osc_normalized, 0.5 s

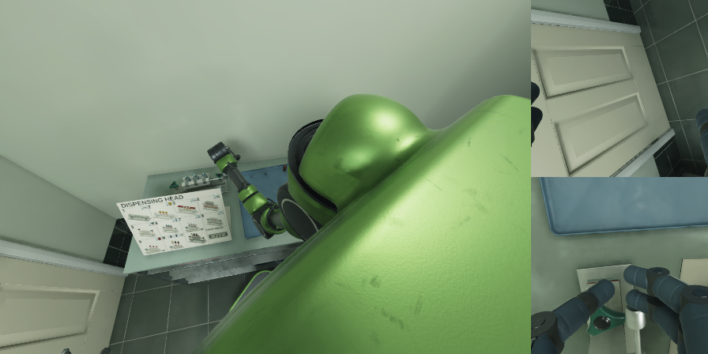R 584 -376 143, -5 2 -100, -79 60 5, 8, tips 0 -13 146, 12 12 146, -12 12 147. L 427 422 110, 68 18 -71, -68 -18 -71, 126, tips 0 75 145, 12 -74 147, -12 -74 147. Base. Head -52 55. Camera 77 -57 919, 35 -45 -82, -79 -61 0

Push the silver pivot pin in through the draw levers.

[0.050, 0.062, 0.002, 0.000, 0.000, 0.000, 0.87, 0.000, 0.000, 0.000, 0.000, 0.000, 0.000, 0.000, 0.000, 0.000, 0.000, 0.000, 0.000, 0.000, 0.000, 0.000, -1.00, 0.000, 0.000, 0.000, 0.000, 0.000, 0.000, 0.000, 0.000, 0.000, 0.000, 0.000, 0.000, 0.000, 0.000]
